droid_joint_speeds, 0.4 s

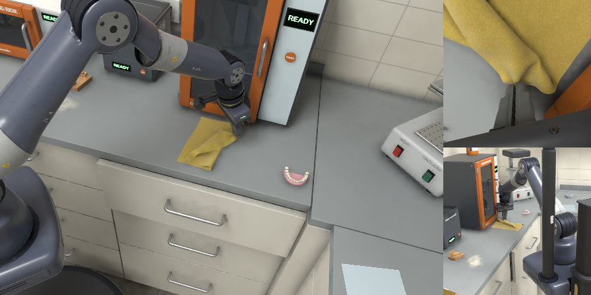R joints -6 54 64 -5 47 13, 679 45 27, 27 -4 -96, 7 100 -2, 1. Torso joints 534. Camera 196 -525 700, 43 56 -71, 85 -51 11

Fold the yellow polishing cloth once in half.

[-0.19, -0.25, 0.33, -0.16, -0.31, -0.58, 0.99, 0.000]
